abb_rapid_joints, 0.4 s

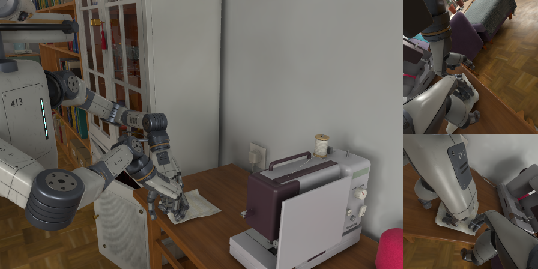R joints 65 9 -91 100 34 -77 70, 391 103 20, -7 -3 -100, 91 42 -7, 47, tips 15 15 124, 21 78 125, 4 77 125, -8 30 78, -19 32 73. L joints 9 60 -22 123 65 -68 -23, 355 197 25, 2 17 -99, -50 86 13, 36, tips 15 -21 124, 21 -72 126, 4 -72 126, -12 -72 122, -27 -75 109. Torso joints 492. Camera 651 -641 512, -20 93 -32, 98 21 0
T_ROB_R: MoveAbsJ [64.6,9.2,-90.7,100.2,33.9,-77.2,70.2], vmax, fine, tool0;
T_ROB_R: g_MoveTo 47.2;
T_ROB_R: Set_thumb [14.8,15.4,124.3];
T_ROB_R: Set_index [20.9,77.9,124.9];
T_ROB_R: Set_middle [3.6,77.4,125.1];
T_ROB_R: Set_ring [-8.4,30.1,77.6];
T_ROB_R: Set_little [-18.8,32.3,72.8];
T_ROB_L: MoveAbsJ [9.4,59.5,-22.2,123.2,64.6,-68.2,-23.4], vmax, fine, tool0;
T_ROB_L: g_MoveTo 35.9;
T_ROB_L: Set_thumb [14.8,-21.2,124.3];
T_ROB_L: Set_index [21.0,-72.0,125.7];
T_ROB_L: Set_middle [3.9,-72.1,125.6];
T_ROB_L: Set_ring [-12.5,-72.4,121.7];
T_ROB_L: Set_little [-27.3,-74.7,108.8];
Set_torso [492.4];

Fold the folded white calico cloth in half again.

T_ROB_R: MoveAbsJ [64.5,9.3,-90.7,99.9,34.1,-77.1,70.0], vmax, fine, tool0;
T_ROB_R: g_MoveTo 47.4;
T_ROB_R: Set_thumb [14.9,15.2,124.3];
T_ROB_R: Set_index [20.8,78.0,125.1];
T_ROB_R: Set_middle [3.6,77.8,125.3];
T_ROB_R: Set_ring [-8.6,30.2,78.5];
T_ROB_R: Set_little [-17.1,32.4,73.3];
T_ROB_L: MoveAbsJ [4.8,62.7,-19.1,124.8,66.3,-65.8,-24.0], vmax, fine, tool0;
T_ROB_L: g_MoveTo 35.7;
T_ROB_L: Set_thumb [14.9,-21.4,124.0];
T_ROB_L: Set_index [21.0,-72.2,125.3];
T_ROB_L: Set_middle [3.9,-72.1,124.6];
T_ROB_L: Set_little [-27.2,-74.8,108.7];
